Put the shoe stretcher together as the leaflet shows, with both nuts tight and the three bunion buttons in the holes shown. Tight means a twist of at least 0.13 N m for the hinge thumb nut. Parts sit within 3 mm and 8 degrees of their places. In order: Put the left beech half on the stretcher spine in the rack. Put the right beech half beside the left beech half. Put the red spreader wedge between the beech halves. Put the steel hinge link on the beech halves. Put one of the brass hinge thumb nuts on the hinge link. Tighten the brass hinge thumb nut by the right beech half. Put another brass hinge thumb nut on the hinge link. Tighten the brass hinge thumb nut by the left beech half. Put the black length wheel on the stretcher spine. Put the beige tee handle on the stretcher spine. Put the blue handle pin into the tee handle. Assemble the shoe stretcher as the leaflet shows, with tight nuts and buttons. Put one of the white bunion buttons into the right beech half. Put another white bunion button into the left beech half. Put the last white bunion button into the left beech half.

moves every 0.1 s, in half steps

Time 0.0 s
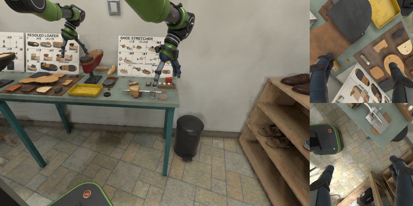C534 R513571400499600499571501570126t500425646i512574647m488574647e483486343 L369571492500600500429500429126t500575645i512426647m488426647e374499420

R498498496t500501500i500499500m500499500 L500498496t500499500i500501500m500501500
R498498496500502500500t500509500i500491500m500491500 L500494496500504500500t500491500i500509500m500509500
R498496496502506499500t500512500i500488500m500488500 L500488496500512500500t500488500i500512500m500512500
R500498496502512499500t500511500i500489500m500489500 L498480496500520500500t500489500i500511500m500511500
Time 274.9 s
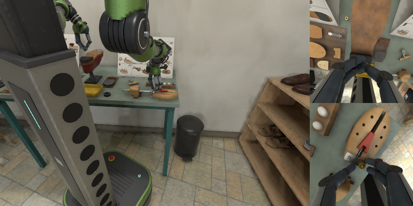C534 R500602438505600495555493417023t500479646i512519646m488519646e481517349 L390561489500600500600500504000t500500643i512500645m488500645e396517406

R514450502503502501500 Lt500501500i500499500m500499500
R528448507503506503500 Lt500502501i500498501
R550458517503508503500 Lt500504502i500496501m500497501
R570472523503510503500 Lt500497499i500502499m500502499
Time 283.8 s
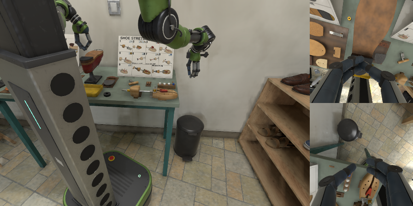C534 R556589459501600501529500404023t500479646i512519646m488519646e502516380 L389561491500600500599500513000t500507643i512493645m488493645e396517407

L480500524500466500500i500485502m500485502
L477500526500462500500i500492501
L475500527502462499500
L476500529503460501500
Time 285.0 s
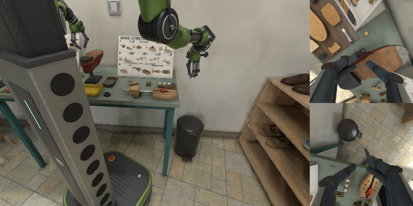C534 R556589459501600501529500404023t500479646i512519646m488519646e502516380 L375563508500600500565500576021t500520646i512482647m488482647e394518414

L470510531502460499500
L470512531502460499500
L473512532500460500500
L475512531501460502500
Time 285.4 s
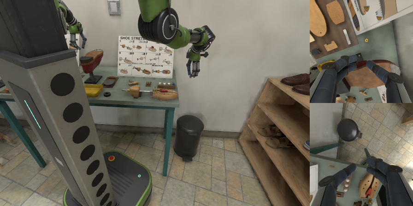C534 R556589459501600501529500404023t500479646i512519646m488519646e502516380 L370565514501600500544500590021t500520646i512482647m488482647e393518417

L479516532501460502500
L480522529501462502500
L484532527501464502500
L487540524503466501500
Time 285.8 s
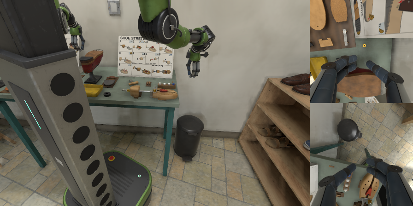C534 R556589459501600501529500404023t500479646i512519646m488519646e502516380 L367570519500600500521500598021t500520646i512482647m488482647e392518421

L490548522502468499500
L491550519502472499500
L495554513500476500500
L496556506501482502500
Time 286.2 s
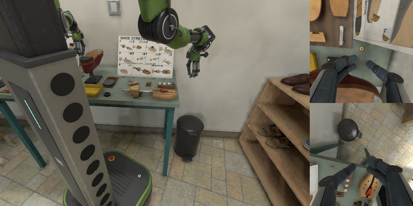C534 R556589459501600501529500404023t500479646i512519646m488519646e502516380 L365579523501600500504500600021t500520646i512482647m488482647e391518423

L499558503501486502500
L499556503501490502500
L500556500500494500500
L501556497502496499500
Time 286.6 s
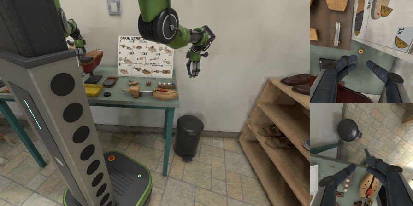C534 R556589459501600501529500404023t500479646i512519646m488519646e502516380 L365590524500600500498500600021t500520646i512482647m488482647e390518425

L503556497
L503556497
L501552497
L498548496
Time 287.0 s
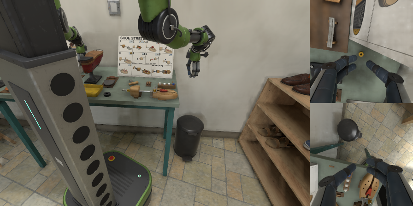C534 R556589459501600501529500404023t500479646i512519646m488519646e502516380 L366600523500600500498500600021t500520646i512482647m488482647e390518426

L499538498
L499530498500498500500
L499516498
hold
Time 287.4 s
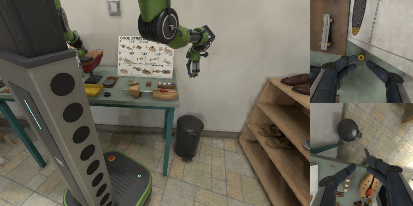C534 R556589459501600501529500404023t500479646i512519646m488519646e502516380 L366605523500600500497500600021t500520646i512482647m488482647e389518428

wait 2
L499502498
L499506498
L500508500
L500510500500498500500
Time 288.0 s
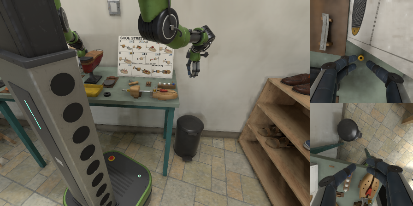C534 R556589459501600501529500404023t500479646i512519646m488519646e502516380 L366606523500600500497500600021t500520646i512482647m488482647e389518429

L500510500
L499510498
L501512497500498500500
L501512497
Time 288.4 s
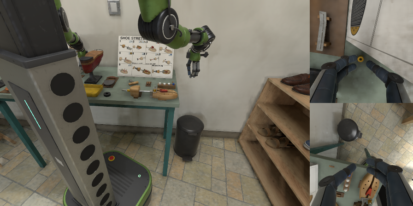C534 R556589459501600501529500404023t500479646i512519646m488519646e502516380 L366608523500600500496500600021t500520646i512482647m488482647e389518430

L499510498500498500500
L499510498500498500500
L499510498500496500500
L501510497
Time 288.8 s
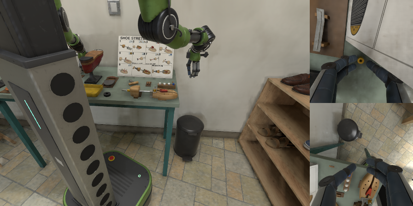C534 R556589459501600501529500404023t500479646i512519646m488519646e502516380 L366610523500600500494500600021t500520646i512482647m488482647e389518431

L501510497
L502510499
L500508500500498500500
L500508500
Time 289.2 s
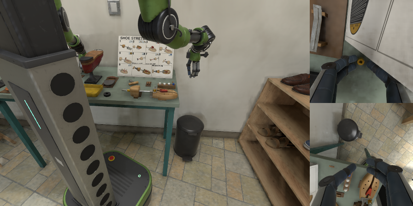C534 R556589459501600501529500404023t500479646i512519646m488519646e502516380 L366612524500600500493500600021t500520646i512482647m488482647e388518432

L499506498
L499504498
L499502498
L499502498
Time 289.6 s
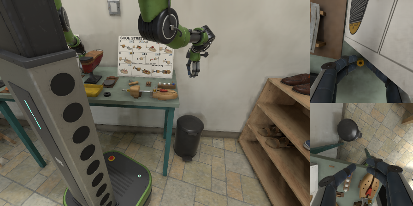C534 R556589459501600501529500404023t500479646i512519646m488519646e502516380 L366614524500600500492500600021t500520645i512482647m488482647e388518433

L499504498
hold
L499498498
hold
hold
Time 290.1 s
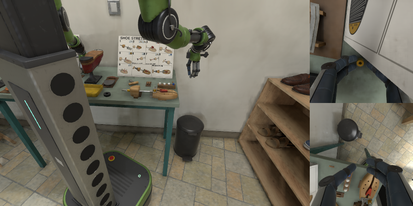C534 R556589459501600501529500404023t500479646i512519646m488519646e502516380 L366614524500600500492500600021t500520645i512482647m488482646e388518433

hold
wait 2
L501500497t500495500i500505500m500505500
hold
L501502497t500495500i500505500
